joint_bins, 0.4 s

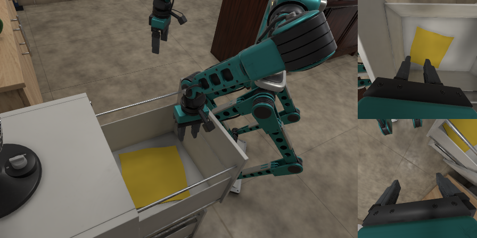R joints 92 0 -101 71 -84 80 -109, 469 63 750, 0 0 -100, 0 100 0, 94. L joints -6 115 -38 127 88 -42 -25, 243 425 683, -4 0 -100, 81 58 -3, 36. Torso joints 30. Camera 195 942 1326, 11 -66 -74, -95 -28 11

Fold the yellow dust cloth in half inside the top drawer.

128 128 128 128 128 128 128 255 126 122 126 123 120 134 127 96 128
